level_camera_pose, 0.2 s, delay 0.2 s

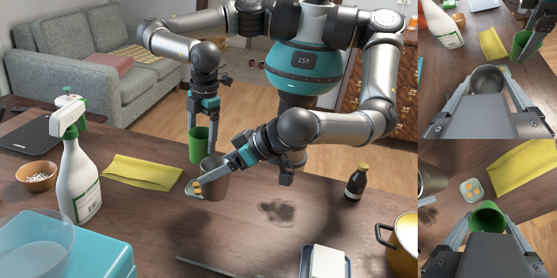R 9 458 746, 1 100 1, -65 0 76, 70. L 36 442 603, -62 71 34, 48 1 88, 71. Camera 1292, 3 51 86, 100 -6 0
R502614437501600501435500576070 L509611401438571534548501588071

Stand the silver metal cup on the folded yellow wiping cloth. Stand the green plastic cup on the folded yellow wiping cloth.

R477616441500600501435500576067 L493611414436571529542501591069
